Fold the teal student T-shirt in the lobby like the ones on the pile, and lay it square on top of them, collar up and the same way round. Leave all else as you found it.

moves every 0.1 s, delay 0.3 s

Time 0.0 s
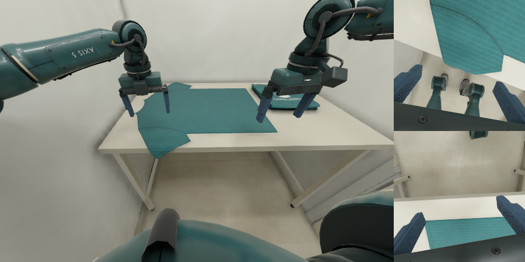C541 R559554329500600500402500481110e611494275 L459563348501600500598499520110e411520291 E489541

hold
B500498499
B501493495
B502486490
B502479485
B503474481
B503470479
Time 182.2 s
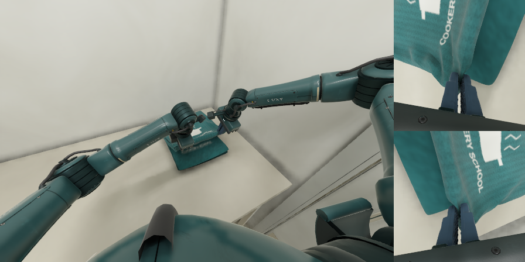C542 R528607369485594530458467584006e592524313 L482607346485594530542533416006e428573291 E488542

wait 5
R500501499499500499500 L500501498
R501503498 L501502497499499499500
R502505495497500498500 L502505495497499498500
R503506494496500498500 L503506494496500497500
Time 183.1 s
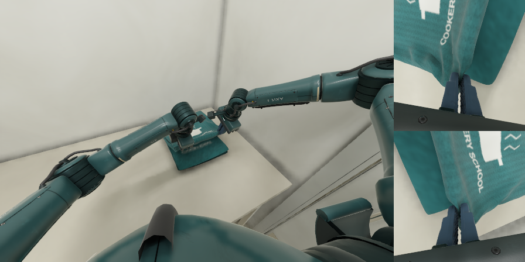C542 R528607369485595529458467584006e592524313 L482607346485595529542533415005e428573291 E488542

R503507493496500498500 L503507493496500497500
R502508492495500497500 L503508493495500497500
R502509492495500497500 L503509493495500498500
R503509494495500497500 L502509494495500498500
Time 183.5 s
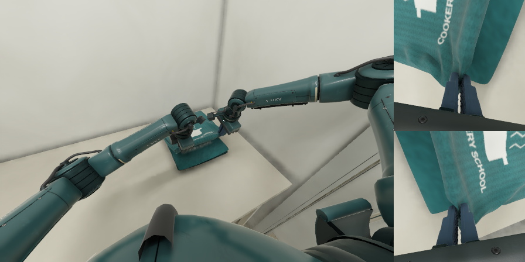C542 R529609368487596526457471586006e592525314 L482609344487596526543529415005e428574290 E488542

R503509494495500498500 L502509494495500497500
R502509494495500498500 L502509494495500497500
R502510494495500497500 L502510494495500498500
R502510495495500497500 L503510494495500498500
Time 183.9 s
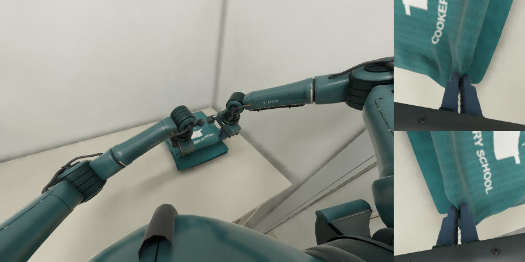C542 R530613364491598518456480588006e590526315 L484613341491598518545520413005e429577289 E488542

R502510496495500498500 L502510495495500498500
R501509496495500498500 L501509496496500498500
R501507497 L501507497497500498500
R500505498498500499500 L501505498497499498500
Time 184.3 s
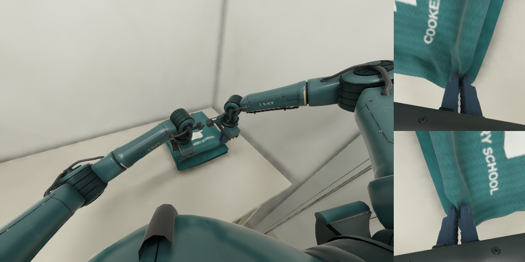C542 R531617362495599511455488589006e587529317 L485617339494599511545512412005e430579288 E488542

L501503499
R500501499
hold
L500500499
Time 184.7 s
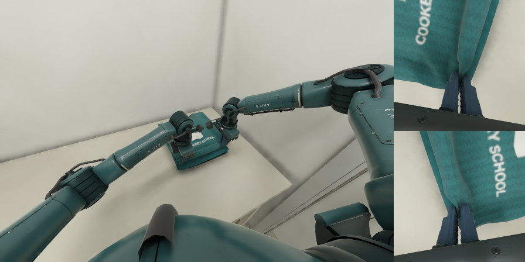C542 R531620361497600506455493589006e586530318 L485620338497600507546507412005e430580287 E488542

hold
hold
R501500500499499500500
R501500499499499500508 L500501499499501500510
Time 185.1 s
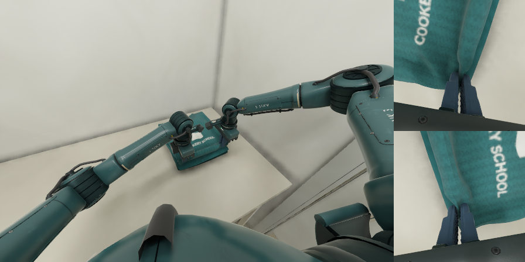C542 R531620361497600507455493589006e586530317 L485620337497600507546507411005e430580287 E488542

R501500498499500499500 L500501497498501500509
R502500497499500499507 L501500496498501499510
R502500496498500499500 L502500496
R503500496498500499505 L502500496498500499506
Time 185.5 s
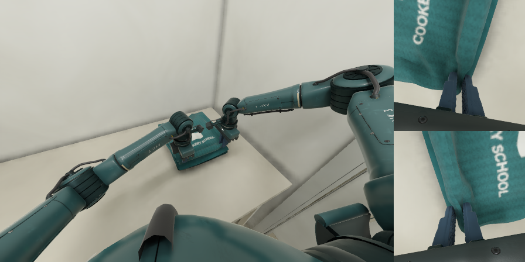C542 R532620360497600505455494589014e586530317 L485621337497600505545506411014e430580287 E488542

R502500495498499499500 L502500495
R502499494498500499505 L503499495498500499505
R502499495498500499500 L502499494498500499500
R503499495498500499503 L502499495498500499503
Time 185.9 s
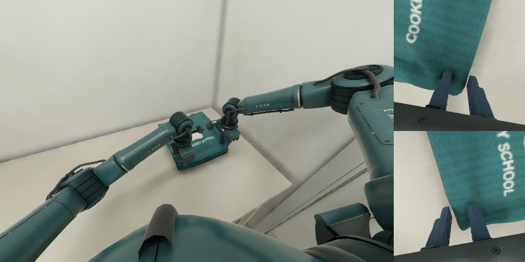C542 R533620359499600503454497589026e586530317 L486621335498600503545503411025e430580287 E488542

R502499496 L502500496
R501499497 L502499498499500500500
R501500499 L501499499
hold
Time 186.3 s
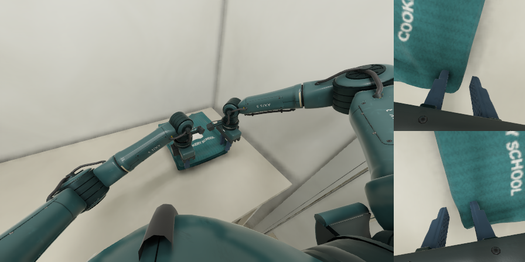C542 R534620356500600500454500589034e587529317 L487620333500600501545501411033e430581287 E488542

hold
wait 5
R499496500 L499495500
R498490500 L499489500501502500500
R497482499 L498482499502504500500
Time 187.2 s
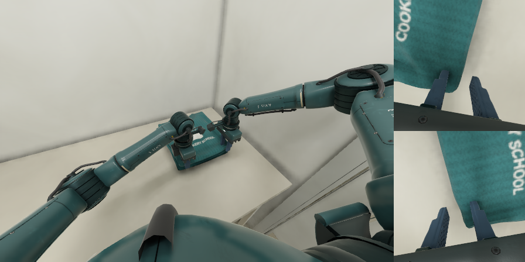C542 R534620356500600500454500589034e587529317 L487620333500600500545500411033e430581287 E488542

R496476499 L496477499502504501500
R494473499 L493475499503504501500
R492473499500500500511 L491476498503504501511
R490473499 L487478497504503502500
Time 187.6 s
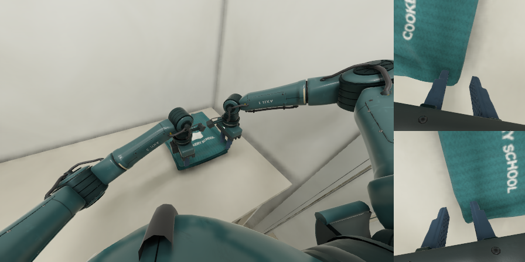C542 R533614356500600500454500589034e588527316 L487614332500600502541502409033e429580288 E488542

R487473498501500501520 L484479496505503502520
R486473498 L480480495504503502500
R485474498501500500511 L477481494504503502511e474484499
R483474498501500500500 L475481494504503502500e466475499
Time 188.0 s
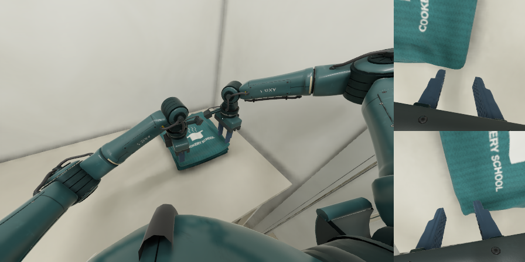C542 R528601355499600501454499589052e588521315 L481603331497600509536509407052e423575289 E488542

R482475498501500501510 L474483493504502502510e465473497
R482476498501500501500 L473483493504502501500e468477494
R483476497501500500510 L474484494504503501510e469478491
R482476497502500501500 L474484494504503502500e473481490
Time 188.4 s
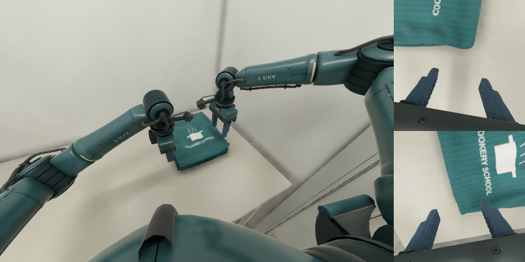C542 R521590355498600503454497589072e584516315 L470594328495599516532517407072e411566288 E488542

R482476497502500501510 L475484494504502502510e476483489
R482476497502500501500 L476484494504501501500e477486487
R481476497502500501510 L476485494504501501510
R482477496502500501500 L475486495504501501500
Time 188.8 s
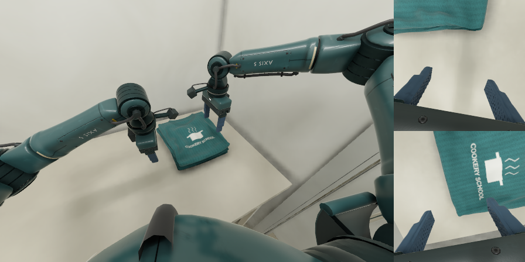C542 R513579353497600505455494589090e580511315 L459587326494597523528524407090e398558283 E488542

R482477497503500501510 L475486495504501501510
R480477497503500502500 L475486494504501501500
R480478496 L475486494504501502500
R480478496502500501500 L474487495504501502500
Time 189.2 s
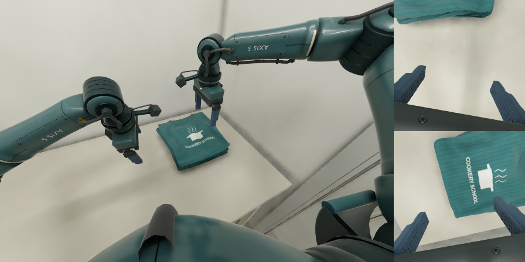C542 R506570352496600508455491589105e576507315 L450582324493596529526529408105e391555278 E488542

R479479496503500501500 L474487495504501501500
R480480495503500501500 L475488494504501501500
R482481495502500501500 L477490495503501501500
R486486497501500501500 L482493496502501501500
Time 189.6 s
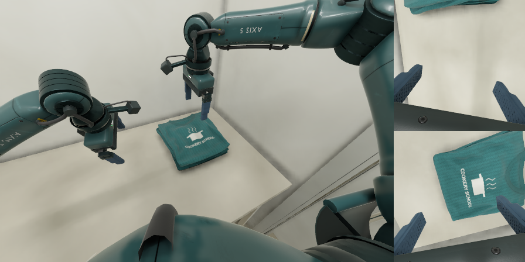C542 R497560350494599512455487588110e570503314 L438576321491593535524536410110e383552270 E488542

R490491499501500501500 L488496498
R495496499 L494498499501500500500
hold
hold
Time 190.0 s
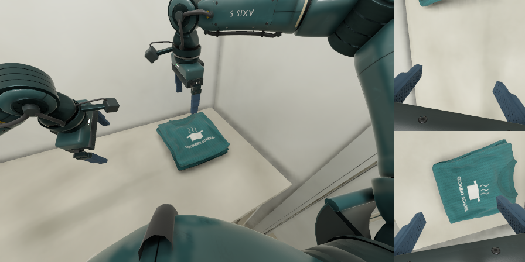C542 R490553349493599515455484588110e564499313 L429571319491592539522540411110e376550260 E488542

hold
L499503505500500500491
L498507511501499500482
L498513518501499499500
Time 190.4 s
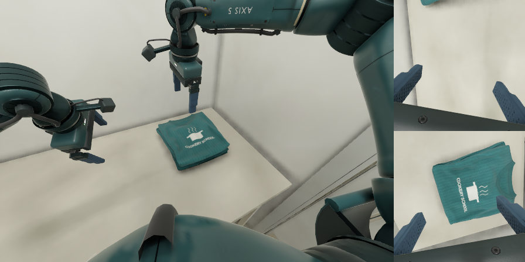C542 R489552348492599515455483588110e564499313 L429571319491591540522541411110e375550259 E488542

L498517524501499498487
L498520528501499497500
L499521529502499497490
L499522529502498498500
